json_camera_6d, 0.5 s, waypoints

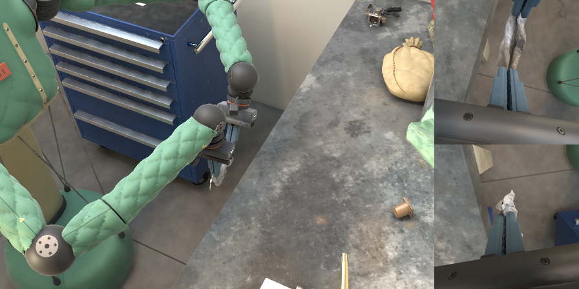R -4 76 1597, 7 66 75, -92 -25 31, 2. L 40 2 1653, -16 93 32, -90 -27 33, 2. Camera 1310, -7 -66 -75
{"right": {"position": [-0.004, 0.076, 1.597], "rotation": [-0.396, 0.706, -0.587, -0.915, -0.252, 0.315], "gripper": 0.002}, "left": {"position": [0.040, 0.002, 1.653], "rotation": [-0.399, 0.239, -0.885, -0.903, -0.272, 0.333], "gripper": 0.002}}

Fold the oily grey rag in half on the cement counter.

{"right": {"position": [0.012, 0.109, 1.622], "rotation": [-0.574, 0.636, -0.516, -0.816, -0.497, 0.295], "gripper": 0.000}, "left": {"position": [0.061, 0.037, 1.676], "rotation": [-0.446, 0.239, -0.862, -0.834, -0.462, 0.303], "gripper": 0.005}}
